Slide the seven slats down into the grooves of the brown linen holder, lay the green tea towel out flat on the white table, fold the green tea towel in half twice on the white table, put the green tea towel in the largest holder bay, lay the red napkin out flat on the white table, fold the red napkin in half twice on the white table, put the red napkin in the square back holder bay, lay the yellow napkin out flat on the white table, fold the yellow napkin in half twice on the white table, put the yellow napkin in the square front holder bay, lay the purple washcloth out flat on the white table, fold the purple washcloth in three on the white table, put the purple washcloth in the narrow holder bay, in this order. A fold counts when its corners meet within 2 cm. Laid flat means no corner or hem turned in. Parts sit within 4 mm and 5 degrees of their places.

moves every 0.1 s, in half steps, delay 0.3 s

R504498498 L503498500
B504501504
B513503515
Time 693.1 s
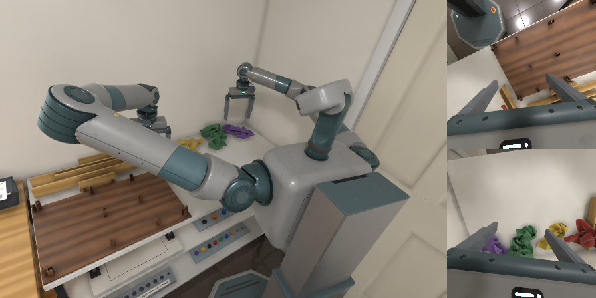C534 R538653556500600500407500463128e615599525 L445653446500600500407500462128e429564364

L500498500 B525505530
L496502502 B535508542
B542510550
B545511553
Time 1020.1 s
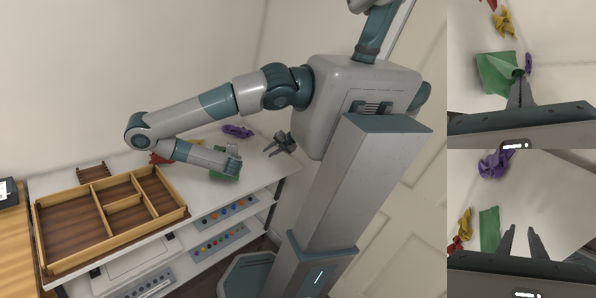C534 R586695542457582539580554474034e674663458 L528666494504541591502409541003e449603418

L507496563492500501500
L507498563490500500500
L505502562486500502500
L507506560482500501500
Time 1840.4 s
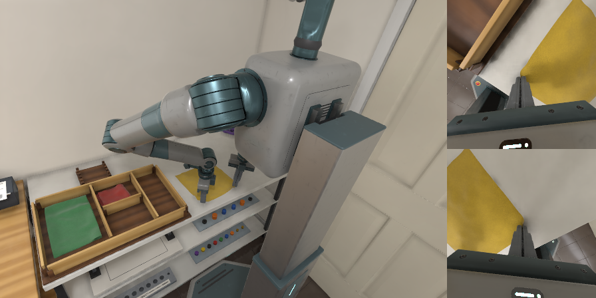C534 R540715488490600501599510492002e610616534 L502715455500600509508491599002e429614423

hold
hold
hold
hold
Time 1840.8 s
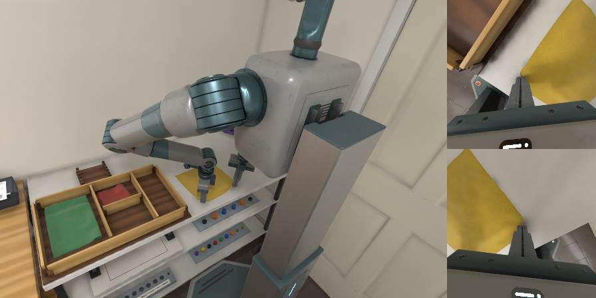C534 R540715488490599500599510492002e610616534 L502715455500600509508491599002e428614423

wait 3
R493500502503502502500 L496508505503498502500
R493494502507504500500 L496502505504496505500
R493480502512508501500 L496488505504492511500
R496468502516510499500 L494474505505488514500
R496456502516516502500 L498462503506484515500
R495454504515520504500 L496456505507480513500
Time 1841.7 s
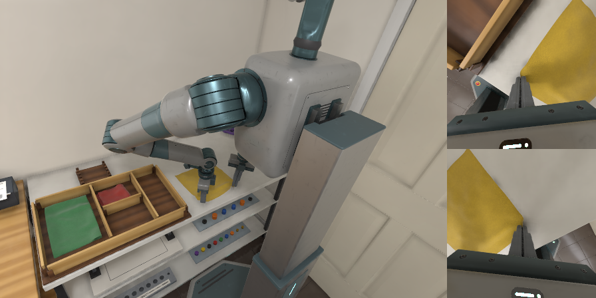C534 R540715489490599502599510491002e610616534 L502715455500600509507491599002e429614423

R492454507512524507500 L494454508510476510500
R490458510510528507500 L489456512511474506500
R488458516506528509500 L485458516510472503500
R485460519504530508500 L484460518510472500500e488490496
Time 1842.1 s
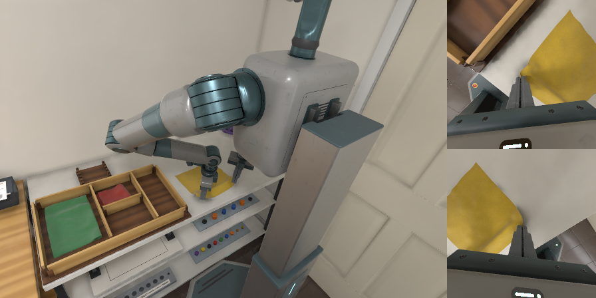C534 R538709490489599511598513484002e609618533 L501710457491599512500488599002e430615424

R483462522501528508500 L481462521508470499500
R479466524500528507500e497490508 L480464523508470499500
R478468526500528507500e496488509 L479468524507470498500
R478470526498530506500 L478470526505472496500
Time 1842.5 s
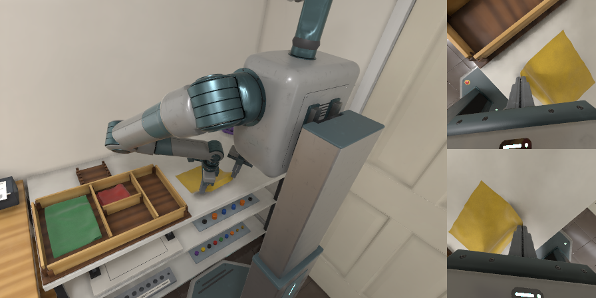C534 R537701492486598517593518469002e610618533 L499703459487598516485482597002e430615424

R478472526493528502500 L478474526500472493500
R478476526491528498500 L475476526496472492500
R477480527486526495500 L475480526491472488500
R477482527483526492500 L474482528490474487500
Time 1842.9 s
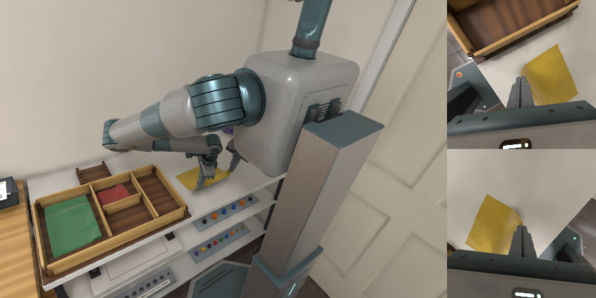C534 R533696496485597518586522454002e610617534 L495697464485597517468479592002e428613422

R475484529482526491500 L475486529487474485500
R475486529482526491500 L475490529485474486500
R475490529482526491500 L477492527485474486500
R475492529483526492500 L475494529488474486500
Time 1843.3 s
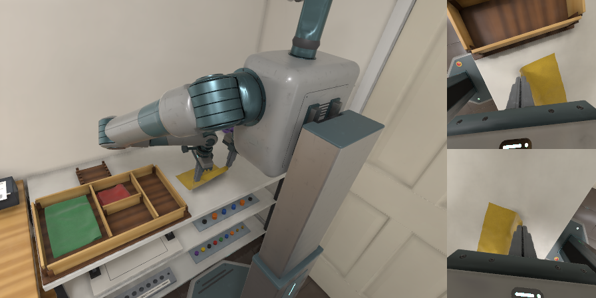C534 R529693501490599513578516440002e607614535 L491694468489599512452484587002e425610421

R475496529482526494500 L474496528489474484500
R475498529482526497500 L474500528492474484500
R473500529480526500500 L474502528495474481500
R473504529480528503500 L474506531497472480500
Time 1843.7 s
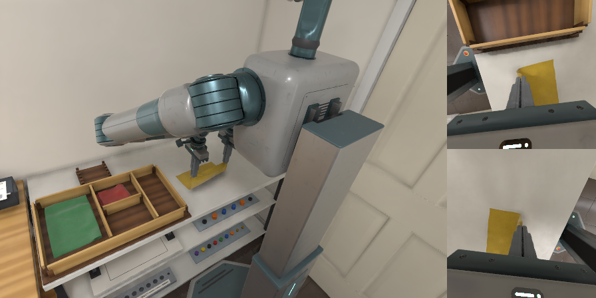C534 R525691507497600503569505427002e604612537 L487692474496600502439496579002e423608421

R474508531481528505500 L473510529497472480500
R475510529481528505500 L474512528499472482500
R477512527480526503500 L477512527499474482500
R479512524482524501500 L479514524499476482500
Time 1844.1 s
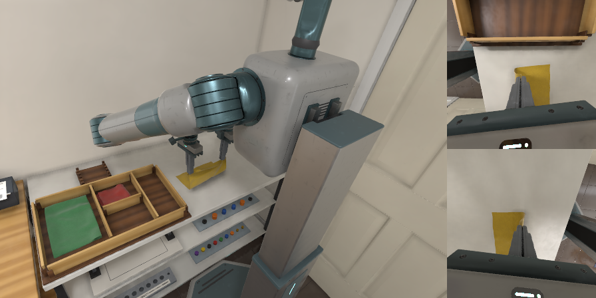C534 R520691512498600492557495418002e603611538 L482693479507600498428506569002e421607418

R483512519486520502500 L483512519499480484500
R487508513490514503500 L487508513498484489500
R492504507 L492504507
R498500503497504500500
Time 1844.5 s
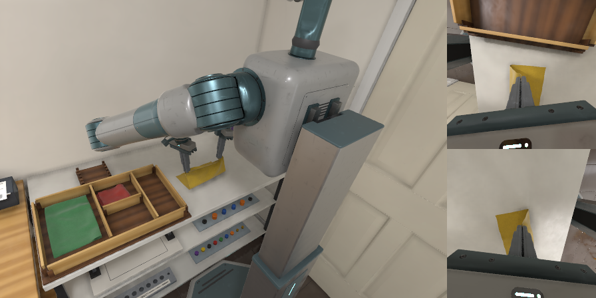C534 R516693517494598481543486411002e603612537 L478695484518598499419516557002e420609415

hold
hold
L501498498
hold
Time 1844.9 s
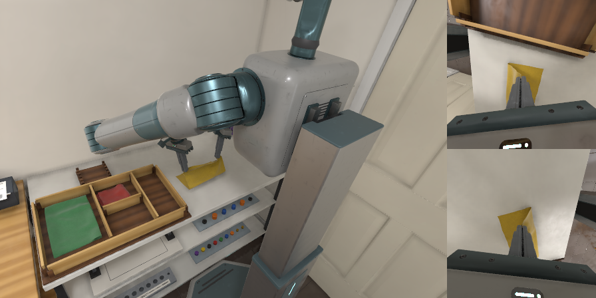C534 R514695519492597477538482409002e603613537 L476696486523597500416520551002e420610413

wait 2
R500500500497502500500 L500500500500498497500
R498502503494504501500 L497504500500494493500
R494508508488506503500 L495508504503490487500
R492512511482510504500 L491512506503486482500
R489514514479512504500 L488514509504484478500
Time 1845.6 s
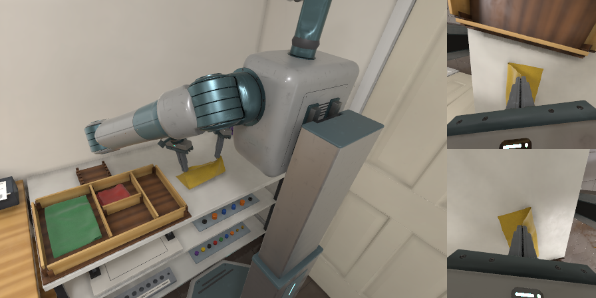C534 R514695519492597476537481409002e603613537 L476696486524597500416521551002e420610414

R488514516476514505500 L487516507503482477500
R489516517475514503500 L486516509501482476500
R489518517476516502500 L487518510499482474500
R492520514477516500500 L489520512498482476500
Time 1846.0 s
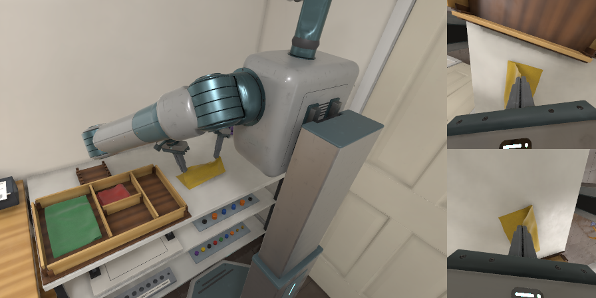C534 R513697521489594467533472410002e603614536 L475699487534594503415529544002e420612410

R490522513477516497500 L489522512495482476500
R492522511477514497500 L491522508494484478500
R493520510478514496500 L491520508493484480500
R494516508484512498500 L494516505495488484500
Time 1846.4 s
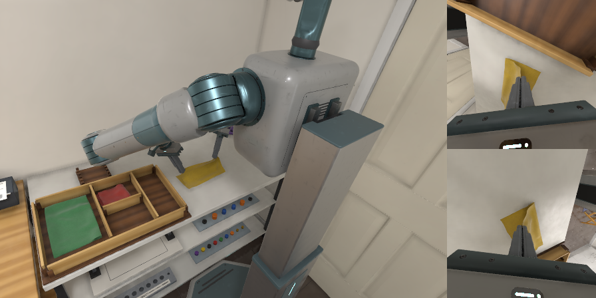C534 R511701524485588455525459412002e601616535 L473702489546588507416541535002e421615406

R496510505488508499500 L494510505497490488500
hold
R498500499 L500500500
Le500496510
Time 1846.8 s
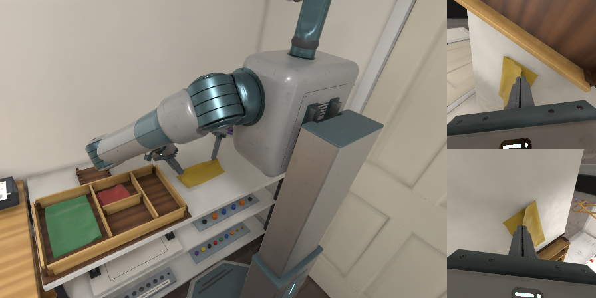C534 R510704526483582446518448416002e596619533 L471706491556583508419552527002e424619406

R501500498498500499500
hold
hold
hold
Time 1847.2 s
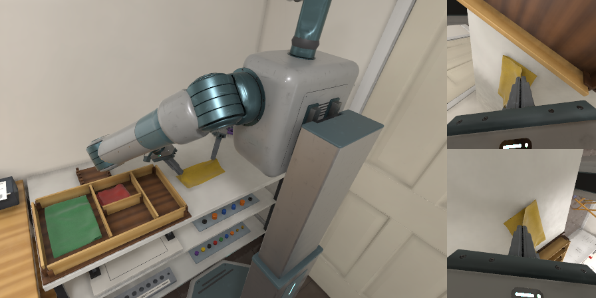C534 R509705526482581444517447417002e595620532 L471706491557582509420554525002e424619406

R502500501500502497500 L501500498496498499500
R502502504498506493500 L500504500492496497500
R500508507496510489500 L499508502488492496500
R500512510493514487500 L496512502484488495500
R499516512492514484500 L498516503481486495500
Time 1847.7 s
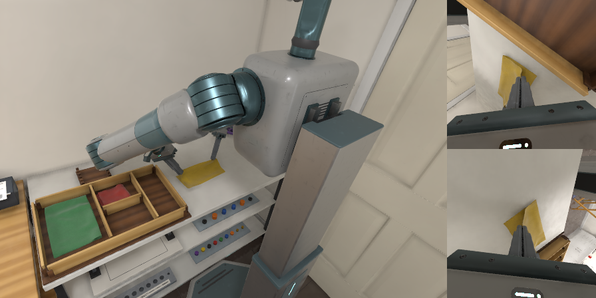C534 R509705526482581444516446417002e594620532 L471706491557582509420554525002e424619406

R499516512492514484500 L495516504481486495500
R500516510494512485500 L496516502485488496500
R500516507 L496514502490492497500
R500516507 L497514500
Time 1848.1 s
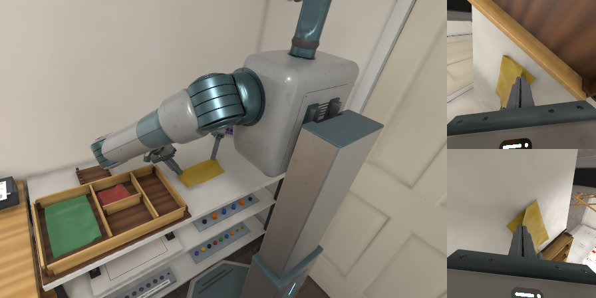C534 R509707528484580442508443418002e590620531 L470708492559580506420557517002e426620410

R498514506 L499512502497498500500
R501512506 L500510500
R500508503 L498506499
hold
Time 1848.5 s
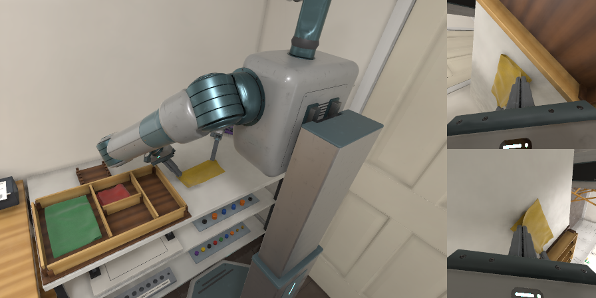C534 R509710530486579440499439420002e585621530 L469711493561579503421561507002e429621413

R501500498 L500500497
hold
hold
hold
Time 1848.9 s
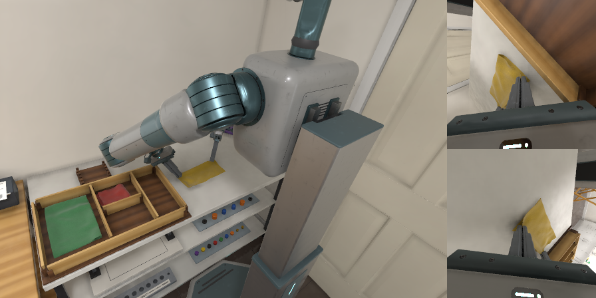C534 R508712531486579440499440420002e583621530 L469713493561579503421561506002e430621414

L500498497
R498498499 L498498496
L496498495
R497496498 L495498496
R497496498 L495498496
R497496498 L495498496
hold
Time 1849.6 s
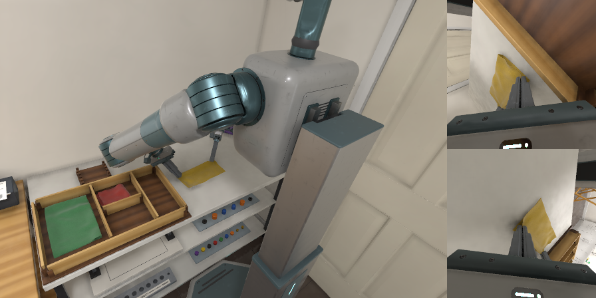C534 R508712531486579440499440420002e583621529 L469713493561579503421561506002e430622414

R498498499 L496498495
hold
hold
hold
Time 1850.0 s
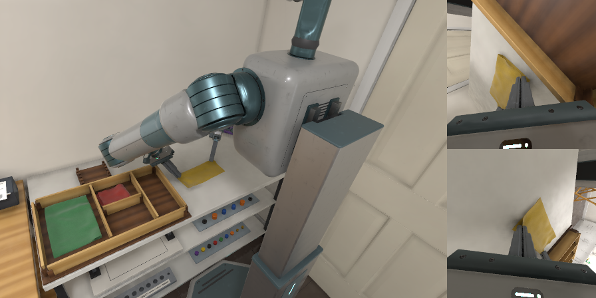C534 R507712530486579440499440420002e582621529 L468713493561579503421561506002e430621414

R501496498
R502494497498500499514 L501498498500500500514
R501494496498500499508 L504496498500500500508
R500492493498500499503 L507494498500500500514
R499492492500500500500 L510496497
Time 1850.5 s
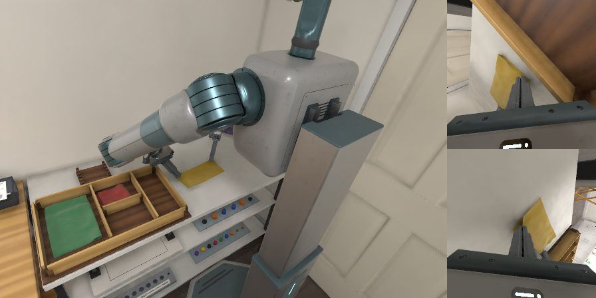C534 R507712530486579440499440420002e582621529 L468713492561579503421561506002e430621413

R500492490500500500505 L510494497500500500510
R500492493 L507494498
R501492496 L502496497
R499490504 L497494498
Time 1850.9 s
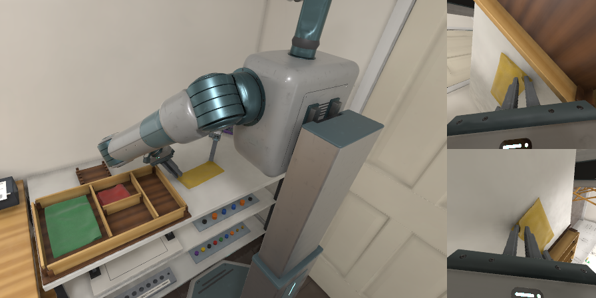C534 R507711530486579440498439421021e582621529 L469712492561579503421561506019e429621413

R502490511 L490490500
R502490517 L482488501
R504490521500500500504 L478488503500500500505
R505490524 L476490502
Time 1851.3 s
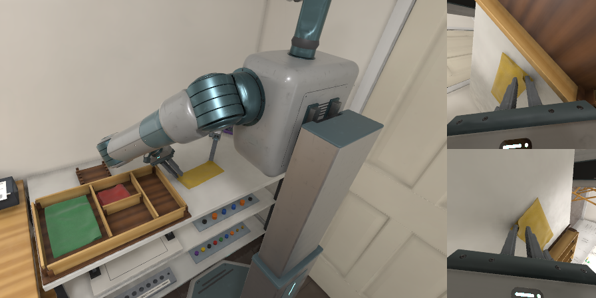C534 R507710529487579440498439421021e583621530 L469711492561579502421561506020e429621413

R505488524500500500497 L476490502
R505484524 L477484500500500500497
R505478524 L477478500
R506470522503500500500e495478516 L478470499500502503500
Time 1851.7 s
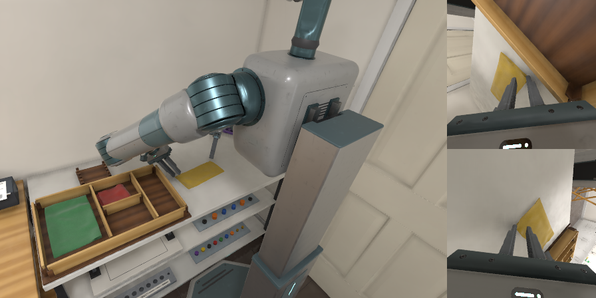C534 R507709534486579440498439421025e581620531 L465710493561579503421561506025e428620413

R507466520506498499500 L480464500502504507500
R511464521513494500500 L483462502505510514500
R512464524517490501500 L485462503507514518500
R517466528523486500500 L489462504509518524500e474460511
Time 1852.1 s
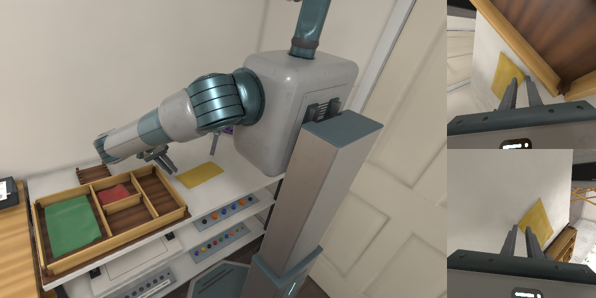C534 R508706537486579440498439421022e580617532 L461707493561579502421561506022e426618413

R518468529526482499500 L489462504510520530500
R517470531527482501500 L488464506511522531500
R515472527527482501500 L490466507510522530500
R513478523523486500500 L491472506507518523500
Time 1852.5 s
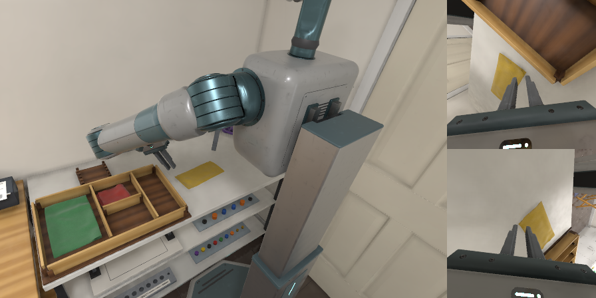C534 R509701542489584446502446416022e585613536 L459701494553585501416552514022e422613412

R508482516517490501500 L493478502504512518500
R506490509 L494488501503506510500
L498494499
hold
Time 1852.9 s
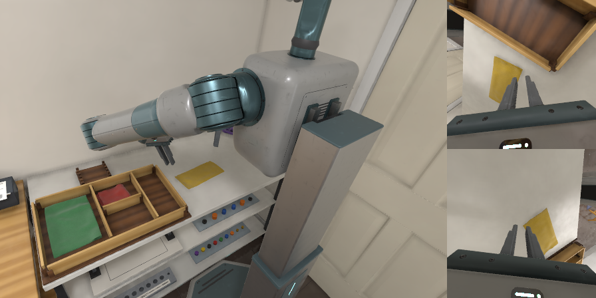C534 R512696547494592460512461409022e590609539 L456695495536593501410535528022e418606414

hold
hold
hold
hold
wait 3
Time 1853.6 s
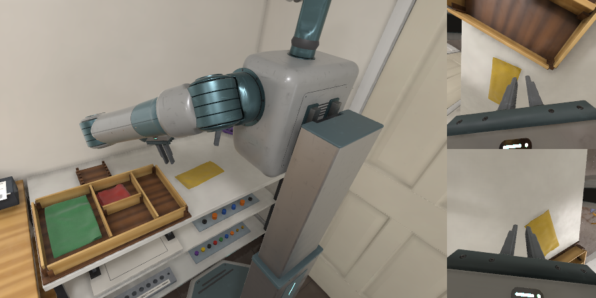C534 R512695548495593463513464408022e591608540 L456694495534594501410532529022e418605414

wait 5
R504496501500498500500 L507500500499496502504
R506494505 L514502501499490504505
R509490512 L529502505497482508500
R512488517500498500500 L541504506493474510505
R516486522 L550506508490468513500
R517484523500496500500 L554508508490464513505
R518484526 L554508508490464513500
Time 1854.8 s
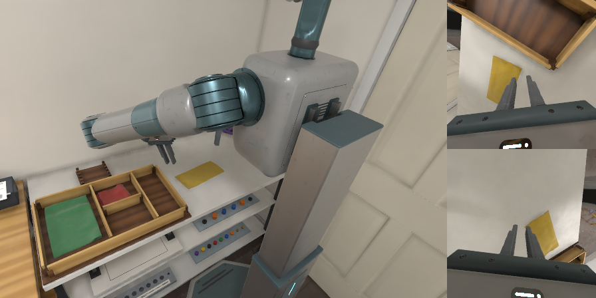C534 R513695549495593462514463408022e591607540 L458695496532595501408530525027e418605415

R518482526501496498500 L554506508492462514504
R518482526 L556506510491462516500
R517482523 L554508508491462516504
R517484521500496500500 L554510508490462513500
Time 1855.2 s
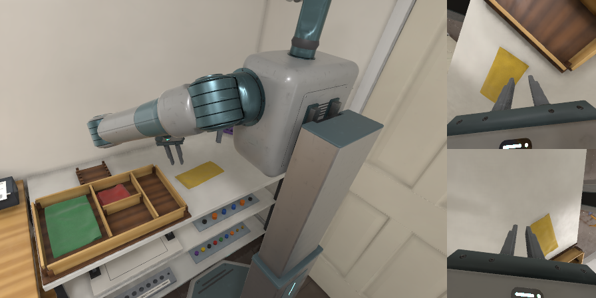C534 R515693553495592462515463408022e592606541 L465696497525597501404525507037e421607419

R517484521 L551512509492462511504e540514540
R515486519500496500500 L548518509493462512500
R512486517502496501500 L546522510496462512503
R511486516 L545526507496464512500
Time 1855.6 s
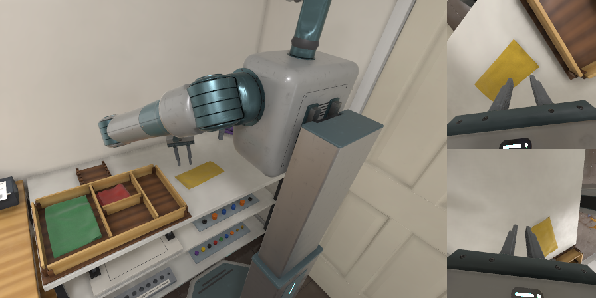C534 R518690558497593463517464408022e592604542 L475698500516599500403516482045e427610425

R511486516502496501500 L544528506497464510503
R512486514500496500500 L541530506497462510500
R512488514500496500500 L540530508499462512503
R512488514500496500500 L539528505499464512500
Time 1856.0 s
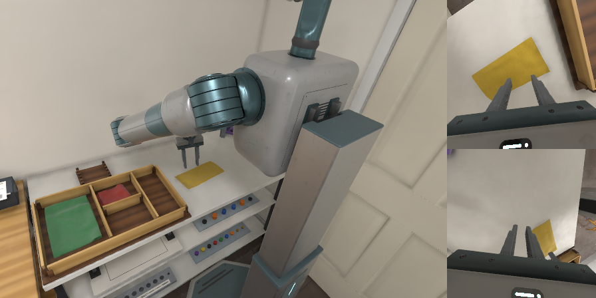C534 R520688561497593462519464409022e593602543 L482701501510599499408509462052e434613430

R510488513 L536526505498466509500
R508490509 L530520503500472507500
R506492505501498498500 L522516501499480504500
L513508500499490504500
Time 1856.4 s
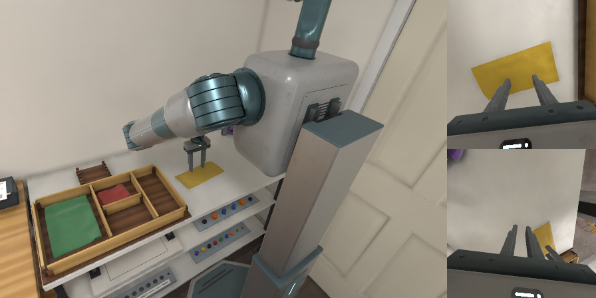C534 R522686565497593462521464409022e593601544 L490707503503600499419502441058e442619434

L506502499500496503505
hold
hold
L500498497500500500497
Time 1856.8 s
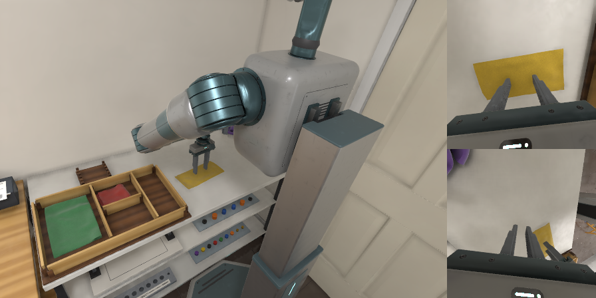C534 R524685566498593463522464409022e593600544 L494710504500600498428499431058e448622436

hold
hold
hold
L501502496
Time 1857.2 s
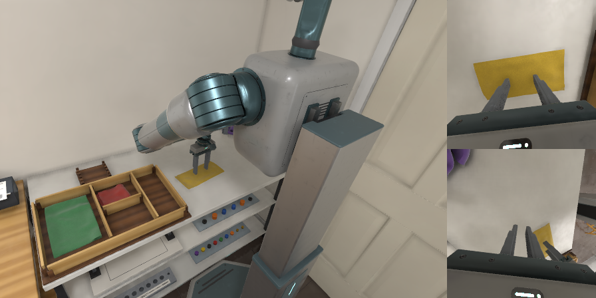C534 R524685566499593463522464409022e593600544 L494710504499600498428498430060e448622437

L501506496
L499512494
L496516495
L496516495
L498516496
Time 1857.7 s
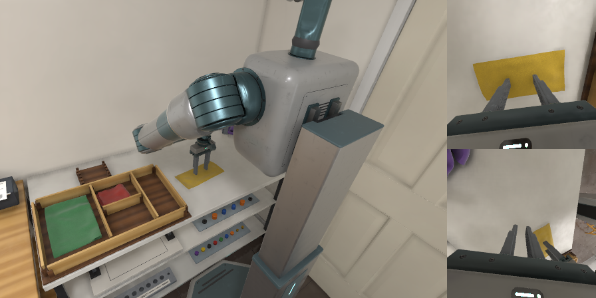C534 R524685566499593463522464409022e593600544 L494711504499600498428498430060e448622436

L500514497
L500512497
L500508497
L498506496e501496506
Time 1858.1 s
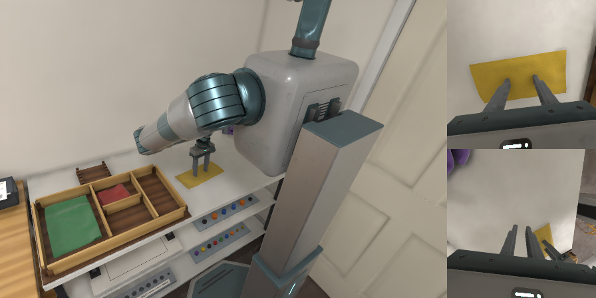C534 R524685566499593463522464409022e593600544 L494714504499600498428498430060e449623436

hold
hold
hold
hold
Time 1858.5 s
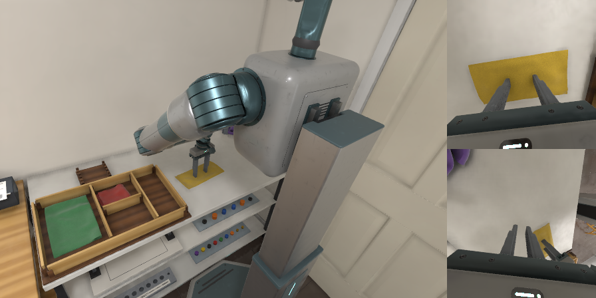C534 R524685566498593463522464409022e593600544 L494715504500600499428499430060e449624436

L498506496499500502497
hold
hold
hold
L498506496499500502497
